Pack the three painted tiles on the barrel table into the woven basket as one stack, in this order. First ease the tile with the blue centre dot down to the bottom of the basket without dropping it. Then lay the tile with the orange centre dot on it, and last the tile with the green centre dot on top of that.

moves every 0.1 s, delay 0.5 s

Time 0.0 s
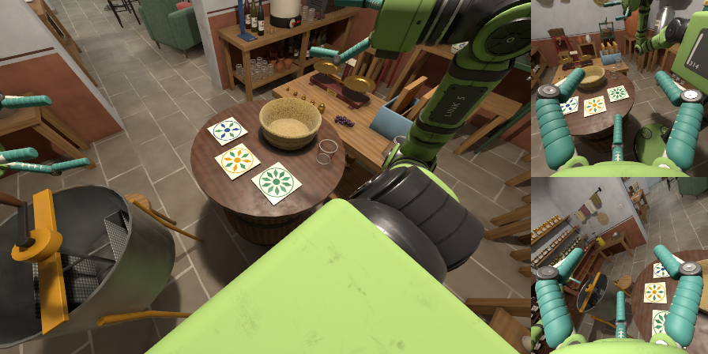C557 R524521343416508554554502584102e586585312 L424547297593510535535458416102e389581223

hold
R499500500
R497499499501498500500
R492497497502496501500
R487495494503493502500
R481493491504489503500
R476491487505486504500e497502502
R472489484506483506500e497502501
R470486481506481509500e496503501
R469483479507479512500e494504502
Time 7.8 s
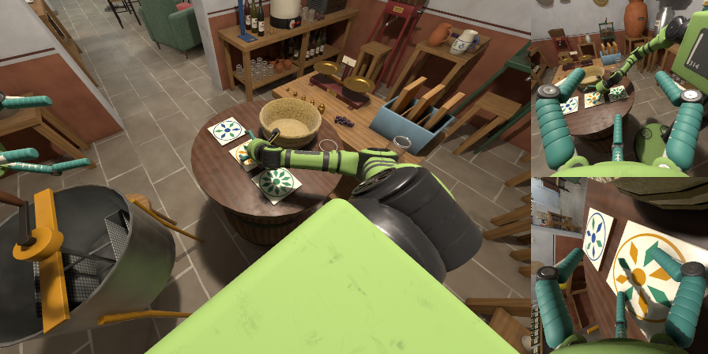C557 R486638381462554575589545513102e573592318 L424547297593509535535459416102e389581223

R498502499
R498499498
R498496498
R500490497
R502483495501501499500
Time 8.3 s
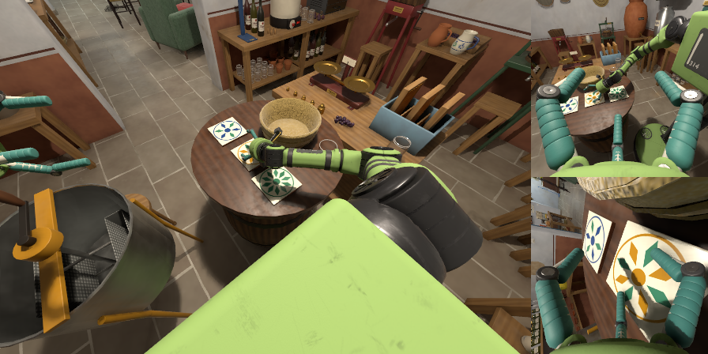C557 R487638381462554575588545513102e574592318 L424547297593509535535459416102e390581223

R508478489500504499500
R511480487500505500500
R509487490
R504495495
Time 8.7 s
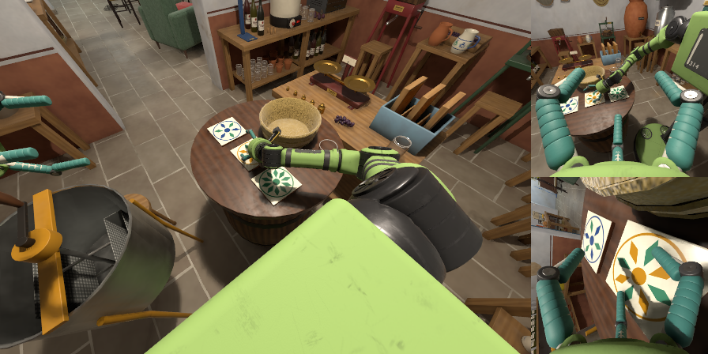C557 R486636379464556575590542512102e572592317 L424547297593510535535458416102e389581222

hold
hold
R502498498500501500500
R505496494500502500500
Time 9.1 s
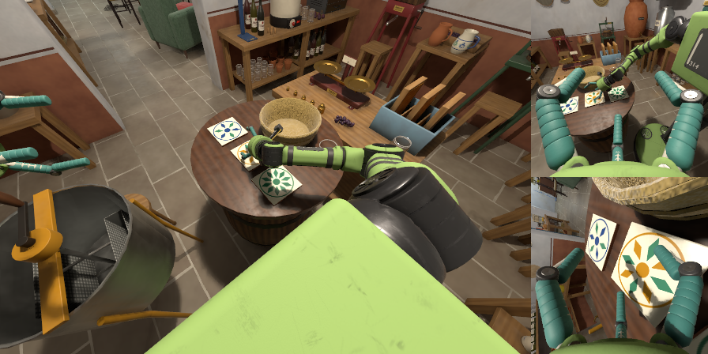C557 R488630376467556576590542509102e575589318 L424547297593510535535458416102e389581223

R510493487500505500500
R514491481500507500500
R520492473499510500500
R524494467499512499500
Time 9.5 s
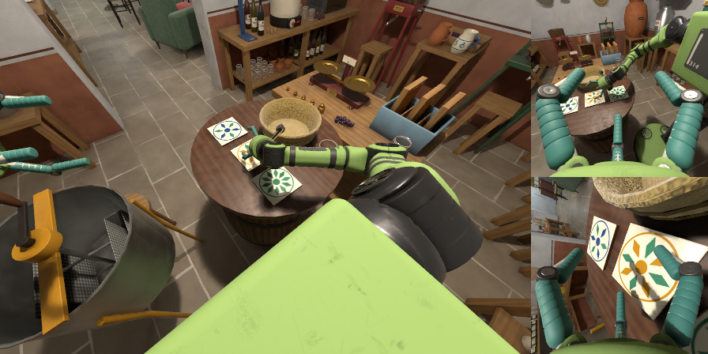C557 R489629375468555577590542508102e575589318 L424547297593510535535458416102e389581223

R528501462499514499500
R529507460500514499500
R529515460500514500500
R527519462500514500500
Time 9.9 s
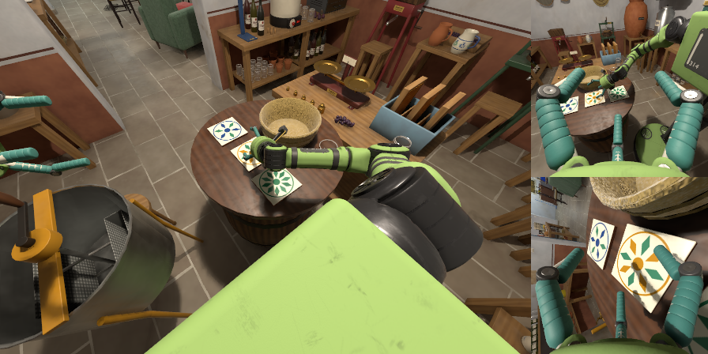C557 R492627371472556578591542503102e578589316 L424547297593510535535458416102e389581223

R524520466499512500500
R520517472499510499500
R514513480499507499500
R509509487500505499500
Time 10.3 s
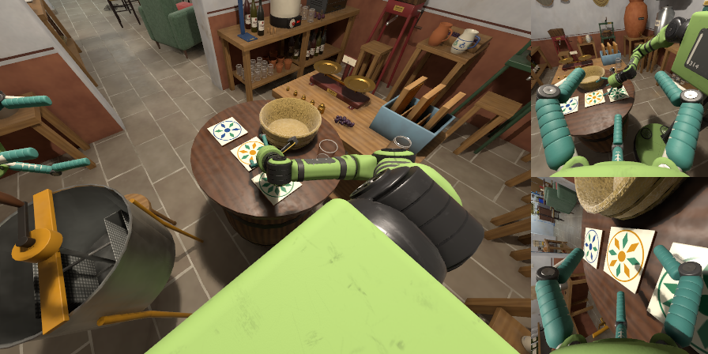C557 R502627358485556581590541488102e580592312 L424547297593510535535458416102e389581223

R505505494500503500500
hold
hold
hold
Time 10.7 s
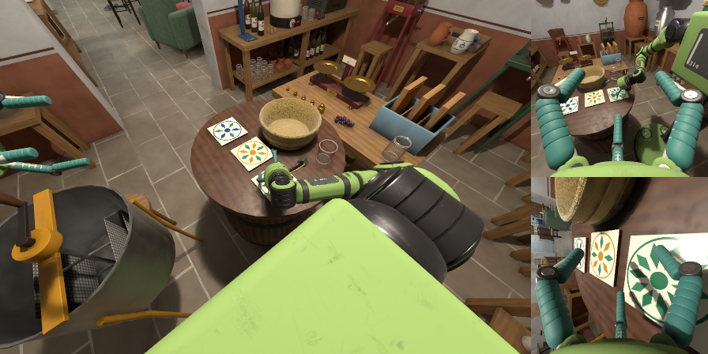C557 R510634346497557582588541475102e581596306 L424547297593510535535458416102e389581223

R500501499
R499505497
R498508494
R498507495
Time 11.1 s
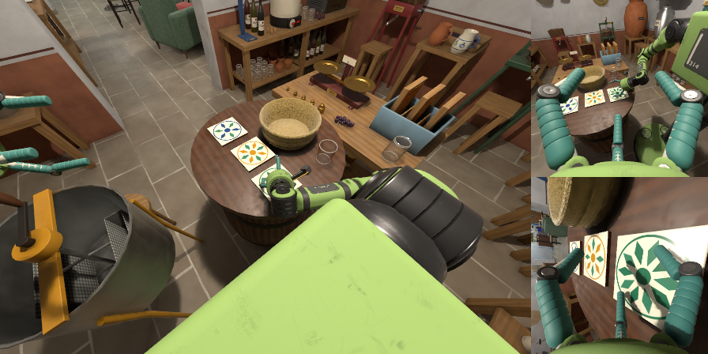C557 R511635344499557582587541473102e581597305 L424547297593510535535458416102e389581223

R499505498
R502503501
R505504504
R511506509
R517506514
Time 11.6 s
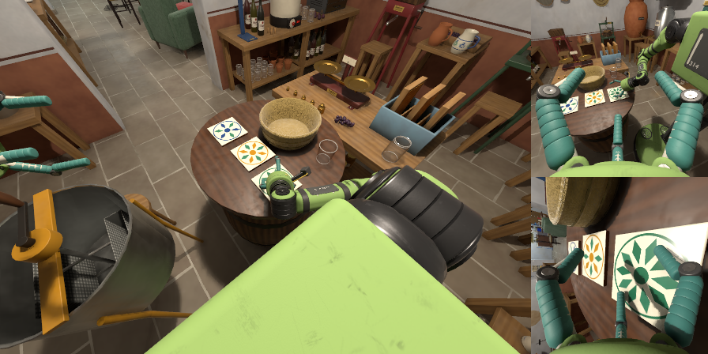C557 R511637343499557582587541473102e581599304 L424547297593510535535458416102e389581223

R524506520
R529507523
R532507525
R532507524
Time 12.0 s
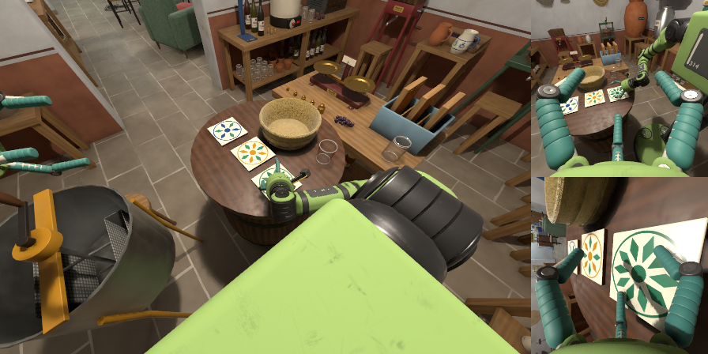C557 R511637343498557582587542473102e582597305 L424547297593509535535458416102e389581223

R530507522
R526508520
R521508516
R516508511
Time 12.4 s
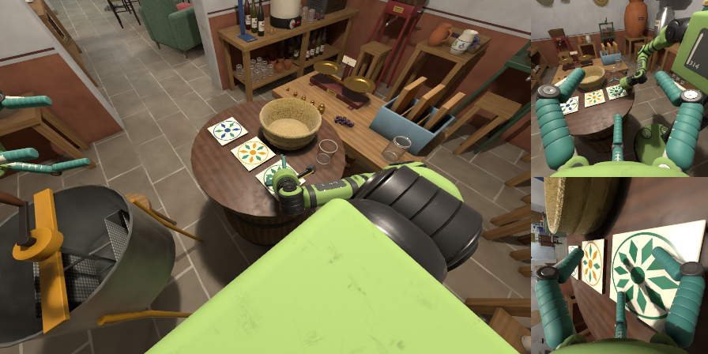C557 R519638350497557582586543473102e589588307 L424547297593509535535459416102e389581223

R511508507
hold
hold
R502504501
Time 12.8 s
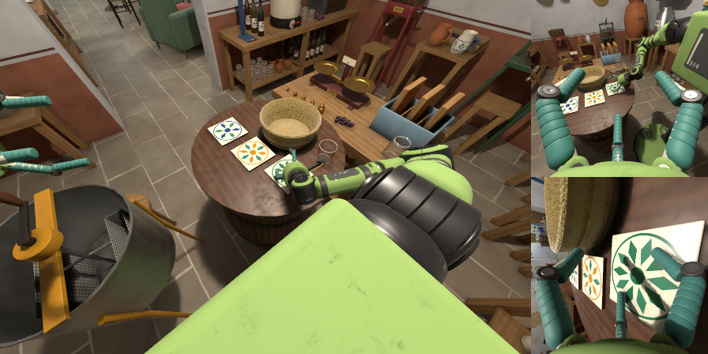C557 R526638356497557582586544473102e594578310 L424547297593509535535459416102e390581223

R499500499
R498497499
R498495499
R497489500
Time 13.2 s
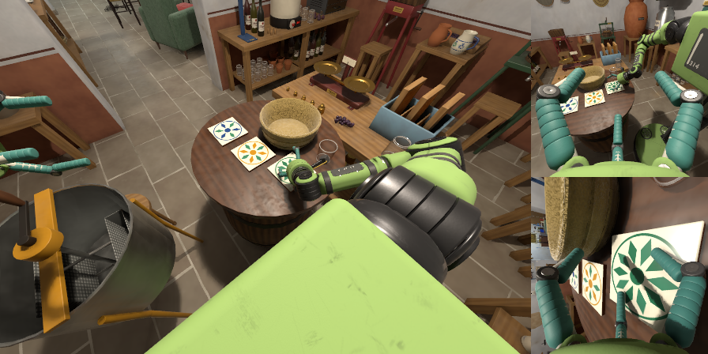C557 R528638357497557582586544473102e594577310 L424547297593509535535459416102e390581224

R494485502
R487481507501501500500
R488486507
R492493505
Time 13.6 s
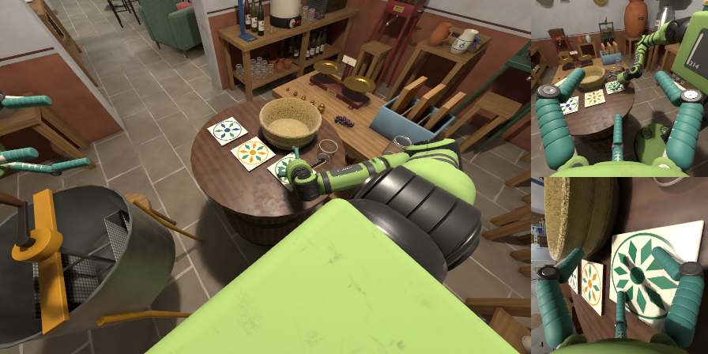C557 R527637356498557582587542473102e593578309 L424547297593510535535458416102e389581222

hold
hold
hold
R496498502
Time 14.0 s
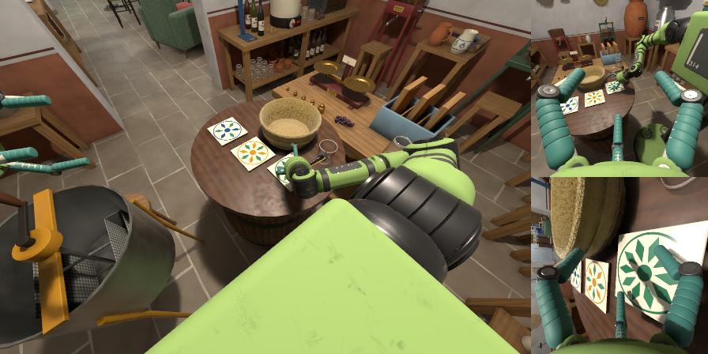C557 R525632357499557582587542472102e592579311 L424547297593510535535458416102e389581223

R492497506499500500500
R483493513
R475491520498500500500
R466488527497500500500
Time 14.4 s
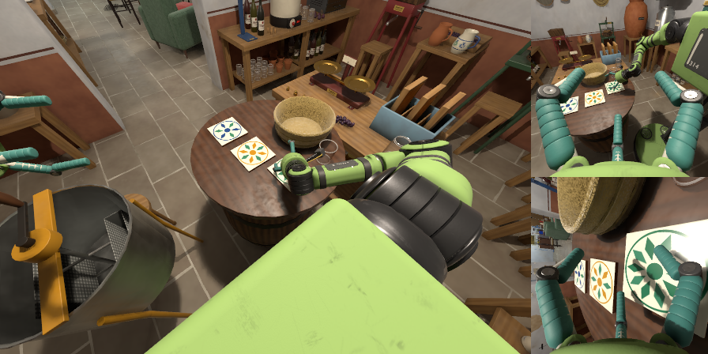C557 R524631358499557582587542472102e591580311 L424547297593510535535458416102e389581223

R460486533496498500500
R456487537496495500500
R454489540495492500500
R454492542494489499500
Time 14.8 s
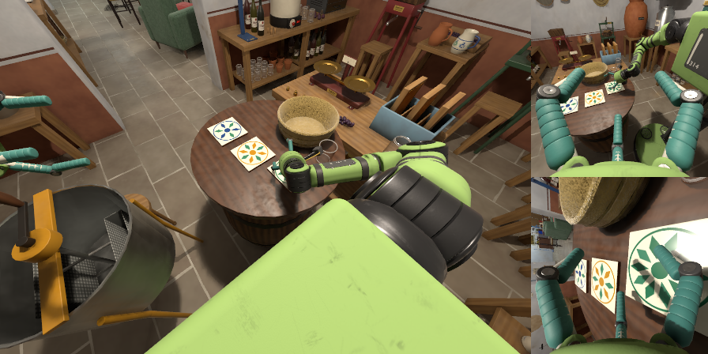C557 R519629362499557582587541472102e588583312 L424547297593510535536458416102e389581223

R454494543494486499500
R454498544494483499500
R455502544495481500500
R455505544496480500500
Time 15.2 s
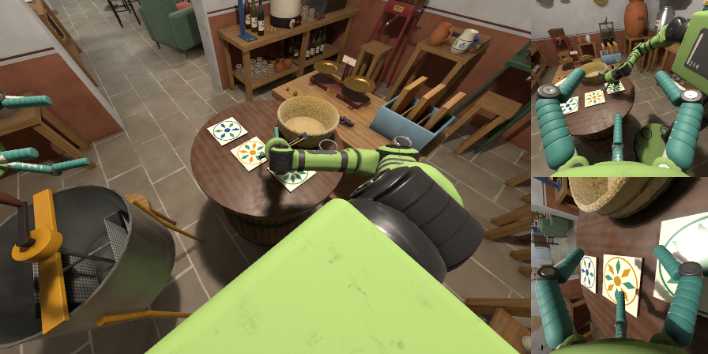C557 R505625374496562579588539473102e576590317 L424547297593510535536458416102e389581223

R455507543498481500500
R454510541502483501500
R453513539505486503500
R453516536509489505500
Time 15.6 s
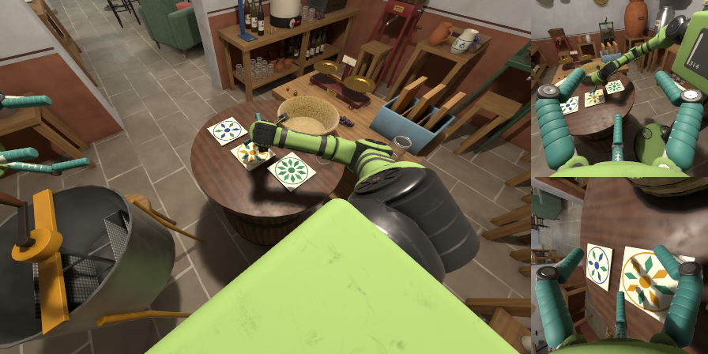C557 R491624388486567573592536484102e563589324 L424547297593510535536458416102e389581223

R453517533512493506500
R458517527514496507500
R464516521513498507500
R474512514510499506500
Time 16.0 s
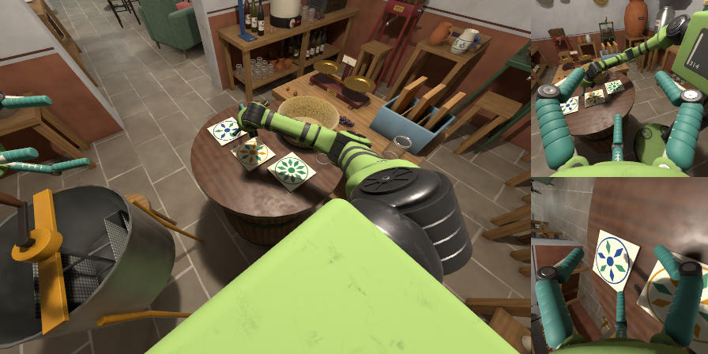C557 R475626403471568567593536504102e550589329 L424547297593510535536458416102e389581222

R483509508507500504500
R492505504
hold
R500501500501500500500
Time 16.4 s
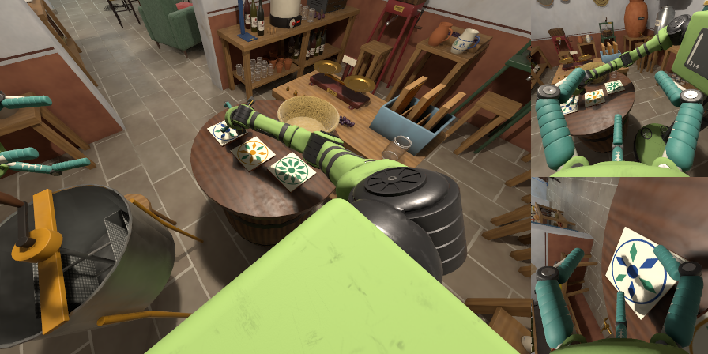C557 R458632415460555573589542517102e533591328 L424547297593510535536458416102e389581222

hold
hold
R501501501
R500506504
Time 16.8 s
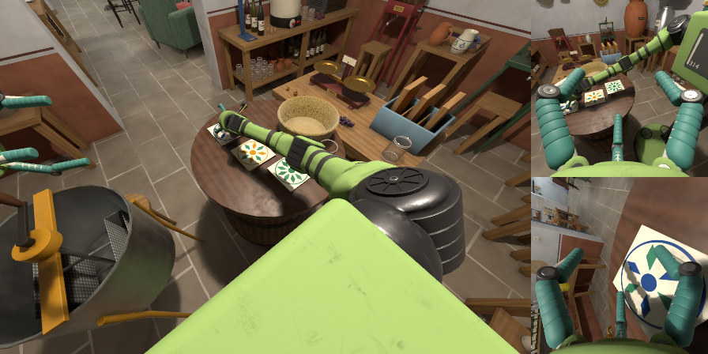C557 R453634417458549576588544520102e526592326 L424547297593510535536458416102e389581223

R500510506
R499510505
R499507502
R497505498
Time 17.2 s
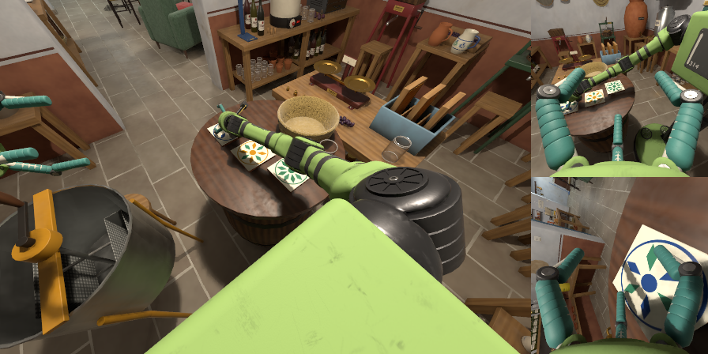C557 R453634417458549577588544520102e527592326 L424547297593510535535458416102e389581223

R494507495
R486508489499501500500
R477509483499502500500
R467510475
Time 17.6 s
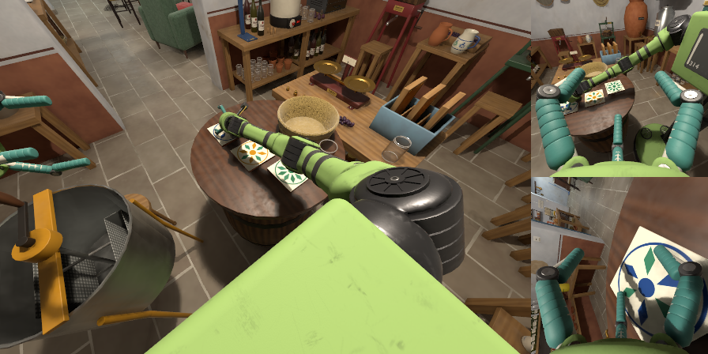C557 R453637419458548577588544520102e523591326 L424547297593510535535458416102e389581223

R464510471498503501500
R463510468498504501500
R465510466498504502500
R468511463498504502500
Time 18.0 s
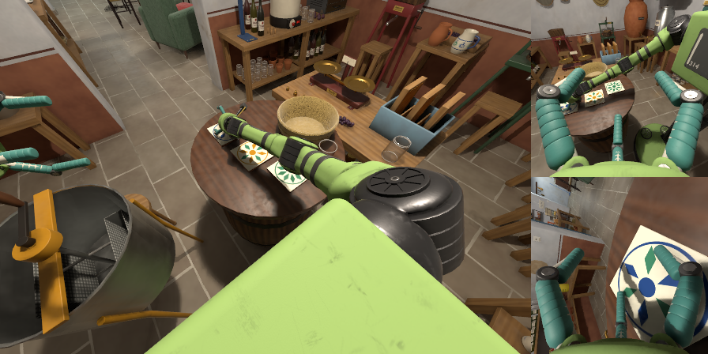C557 R449637417459548578588543520102e520592325 L424547297593510535536459416102e388581223

R472511461497504502500
R477511458497505502500
R483511456497505501500
R492511454497505501500
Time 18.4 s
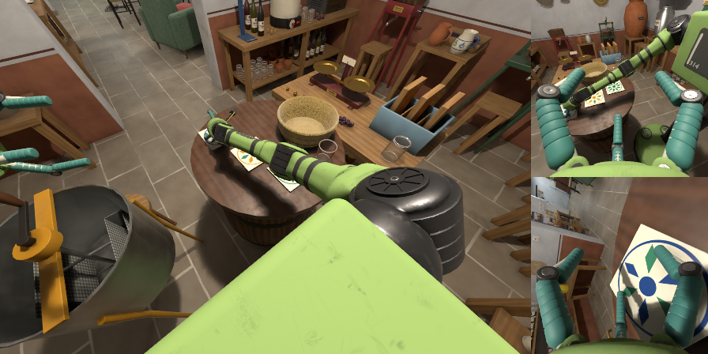C557 R438637408462547580589542517102e512594321 L424547297593510535536459416102e389581223

R500511453497505501500
R509511454497505502500
R515511454497505501500
R521511456498505500500
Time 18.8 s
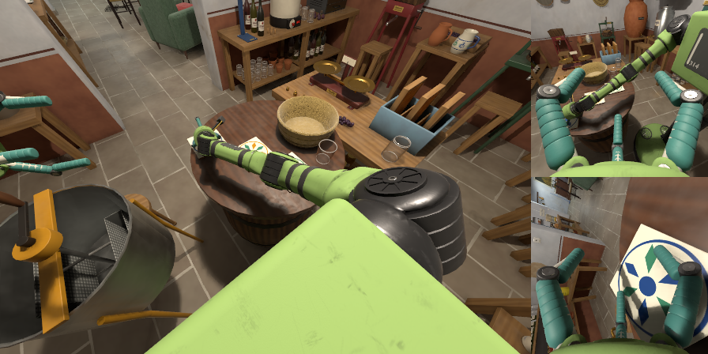C557 R431637397465547581590542514102e509598315 L424547297593510535535459416102e389581223

R525511457498505500500
R527511458498505500500
R529510458497506499500
R529510458497506499500
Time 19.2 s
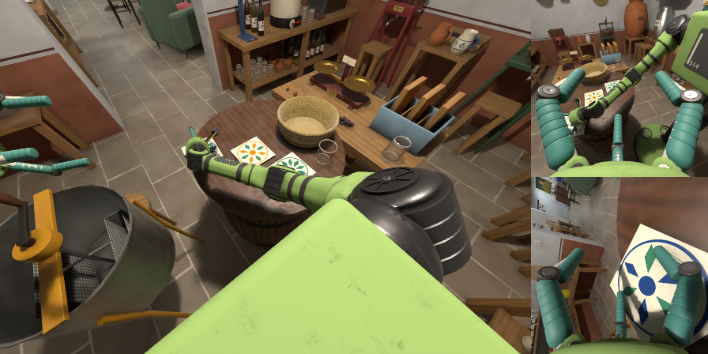C557 R430637382469547583590543509101e514605309 L424547297593510535535458416102e389581223

R529510458497506498500
R529510459498507498500
R530510459498507498500
R532510460498508498500
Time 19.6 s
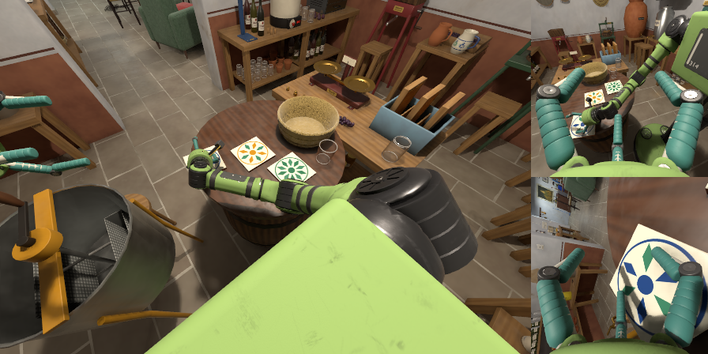C557 R438637368472546584589545505101e522612303 L424547297593509535535458416102e389581223

R534510461498508498500
R536510464498509498500
R538510466498510498500
R540509467497511498500
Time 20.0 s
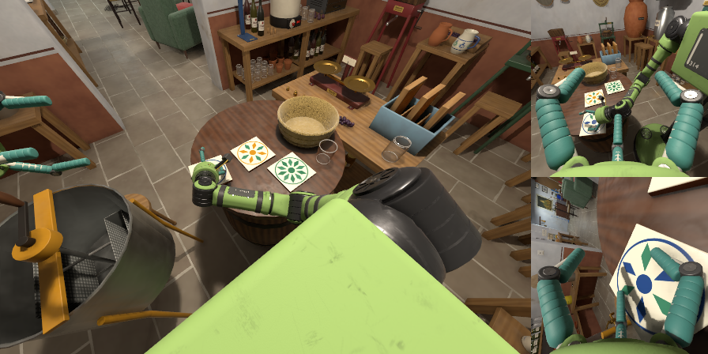C557 R447637353479546586589545497101e529617296 L424547297593509535535458416102e389581223

R542509469497511497500
R543509471498511497500
R544509472498511497500
R545508473498511497500
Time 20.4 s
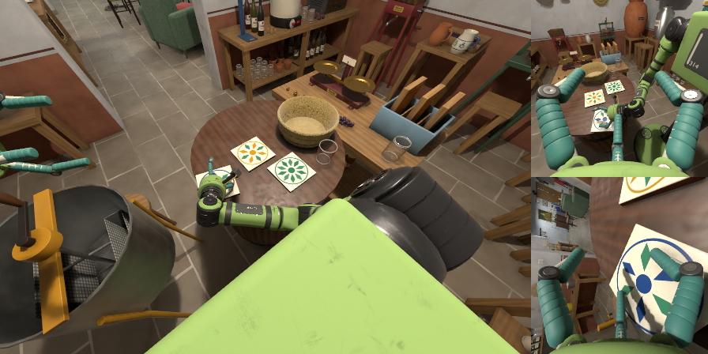C557 R458637340487546588588546489101e535620288 L424547297593509535535458416102e389581223

R546508473498511497500
R546508474498512496500
R546508476498512496500
R543508478498511496500
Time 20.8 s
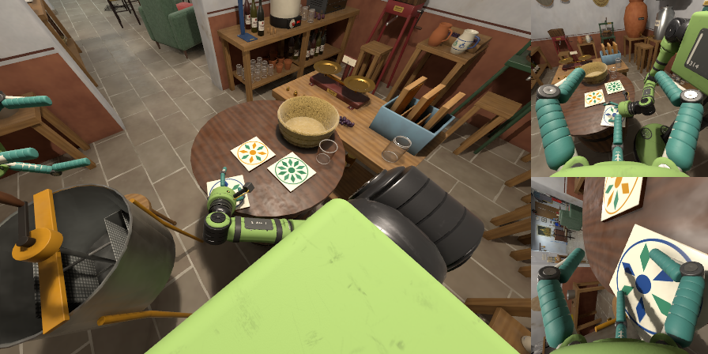C557 R469637332496547588586546479101e542622281 L424547297593509535535458416102e389581223

R539508481498509496500
R530507485498507496500
R522507489498505496500
R514507493
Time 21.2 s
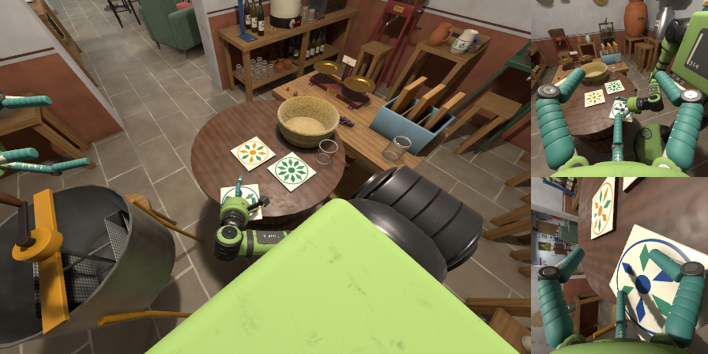C557 R483638323507548588582547468101e549623274 L424547297593509535535458416102e389581223

hold
R506507498498501496500
hold
hold
